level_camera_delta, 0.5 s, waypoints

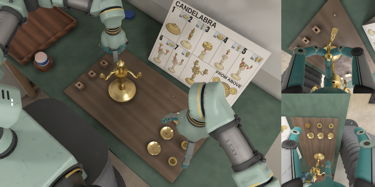R 158 740 253, 0 100 0, -93 0 -36, 142, tips 0 -82 147, 70 41 146, -71 41 147. L -78 878 642, -1 100 -2, 78 1 62, 12, tips 0 15 131, 12 -6 131, -11 -6 131. Base. Camera 1011, 3 88 47, 100 -3 0

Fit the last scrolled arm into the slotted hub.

R500500500i500500500m500500500 L509459502498590497488t500489492i486510488m512509491 B500500500
